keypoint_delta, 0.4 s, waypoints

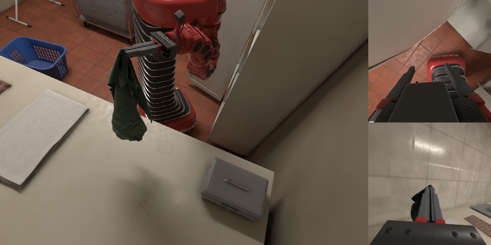R -103 339 409, -72 -21 -66, -67 0 74, 2. L 335 1053 1437, 0 100 0, 38 0 -92, 80. Camera 1750, 10 84 53, 99 -12 0

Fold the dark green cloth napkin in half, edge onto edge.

R500500500503500497497500503 L500500500500500500500500500
